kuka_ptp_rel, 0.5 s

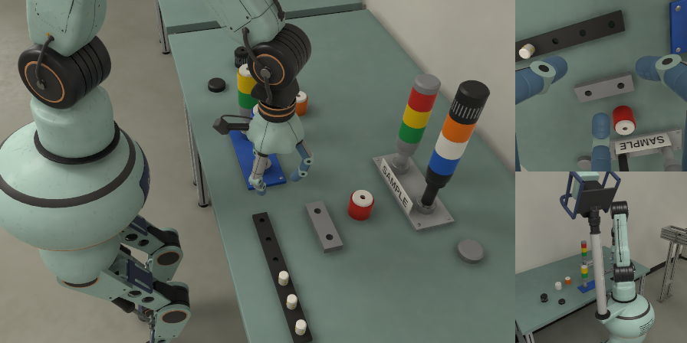R joints 36 10 122 7 43 -86, 308 -224 173, 0 1 -100, 70 71 0, 64, tips 0 -40 147, 34 20 146, -35 20 147. Torso joints 282. Base. Camera 132 -787 804, 17 66 -73, 97 -24 1

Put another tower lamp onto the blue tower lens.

PTP_REL {A1 9.05, A2 14.21, A3 -7.94, A4 2.29, A5 -5.41, A6 -11.27}
GRIP(63.6)
